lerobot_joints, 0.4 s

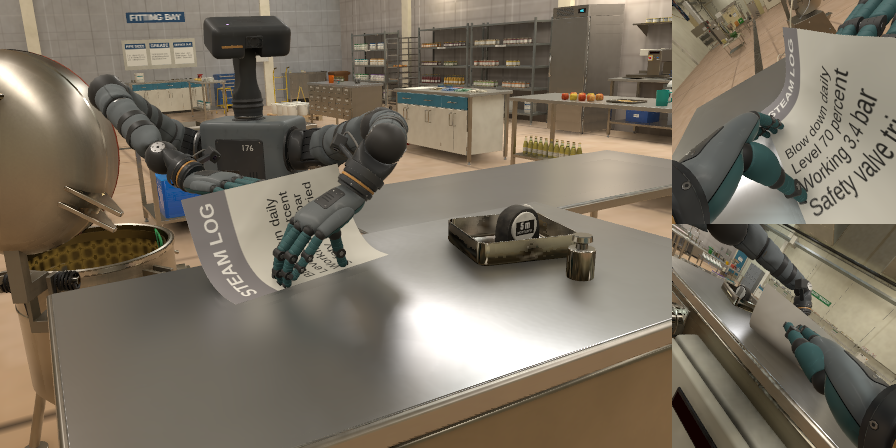R joints 127 8 -129 94 -115 -13 -118, 439 179 1211, 10 49 -86, 26 83 50, 30, tips 55 104 75, 27 144 96, 5 154 102, -17 145 97, -39 121 88. L joints -64 132 51 42 153 -74 -54, 543 338 1184, -8 -16 -98, -77 64 -4, 96, tips 15 11 123, 21 -104 124, 4 -105 125, -13 -104 122, -28 -102 104. Torso joints 846. Camera 1368 670 1509, -91 -32 -28, -32 95 -4
{"right_j1.pos": 126.9, "right_j2.pos": 7.8, "right_j3.pos": -128.9, "right_j4.pos": 94.2, "right_j5.pos": -114.8, "right_j6.pos": -12.7, "right_j7.pos": -118.2, "right_grip.pos": 31, "right_thumb_x.pos": 55.2, "right_thumb_y.pos": 103.8, "right_thumb_z.pos": 74.5, "right_index_x.pos": 26.5, "right_index_y.pos": 143.8, "right_index_z.pos": 96.3, "right_middle_x.pos": 4.5, "right_middle_y.pos": 153.5, "right_middle_z.pos": 101.9, "right_ring_x.pos": -17.3, "right_ring_y.pos": 145.1, "right_ring_z.pos": 97.1, "right_little_x.pos": -39.1, "right_little_y.pos": 120.8, "right_little_z.pos": 88.1, "left_j1.pos": -63.9, "left_j2.pos": 132.2, "left_j3.pos": 50.7, "left_j4.pos": 41.6, "left_j5.pos": 153.0, "left_j6.pos": -74.0, "left_j7.pos": -53.6, "left_grip.pos": 100, "left_thumb_x.pos": 15.1, "left_thumb_y.pos": 10.6, "left_thumb_z.pos": 123.5, "left_index_x.pos": 20.9, "left_index_y.pos": -104.4, "left_index_z.pos": 124.3, "left_middle_x.pos": 4.0, "left_middle_y.pos": -104.8, "left_middle_z.pos": 125.3, "left_ring_x.pos": -12.9, "left_ring_y.pos": -104.2, "left_ring_z.pos": 121.9, "left_little_x.pos": -27.5, "left_little_y.pos": -102.0, "left_little_z.pos": 103.5, "t1.pos": 846.5}

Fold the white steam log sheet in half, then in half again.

{"right_j1.pos": 122.3, "right_j2.pos": -2.6, "right_j3.pos": -130.1, "right_j4.pos": 78.5, "right_j5.pos": -125.8, "right_j6.pos": -16.2, "right_j7.pos": -103.8, "right_grip.pos": 32, "right_thumb_x.pos": 55.9, "right_thumb_y.pos": 103.4, "right_thumb_z.pos": 74.5, "right_index_x.pos": 26.6, "right_index_y.pos": 143.4, "right_index_z.pos": 96.1, "right_middle_x.pos": 4.8, "right_middle_y.pos": 152.9, "right_middle_z.pos": 102.1, "right_ring_x.pos": -17.3, "right_ring_y.pos": 145.1, "right_ring_z.pos": 97.1, "right_little_x.pos": -39.4, "right_little_y.pos": 122.4, "right_little_z.pos": 85.7, "left_j1.pos": -64.0, "left_j2.pos": 132.4, "left_j3.pos": 50.4, "left_j4.pos": 41.5, "left_j5.pos": 152.7, "left_j6.pos": -74.0, "left_j7.pos": -53.3, "left_grip.pos": 100, "left_thumb_x.pos": 15.1, "left_thumb_y.pos": 10.0, "left_thumb_z.pos": 123.5, "left_index_x.pos": 20.9, "left_index_y.pos": -104.4, "left_index_z.pos": 124.3, "left_middle_x.pos": 3.3, "left_middle_y.pos": -103.6, "left_middle_z.pos": 125.8, "left_ring_x.pos": -12.9, "left_ring_y.pos": -104.4, "left_ring_z.pos": 121.9, "left_little_x.pos": -27.7, "left_little_y.pos": -102.3, "left_little_z.pos": 103.1, "t1.pos": 845.5}
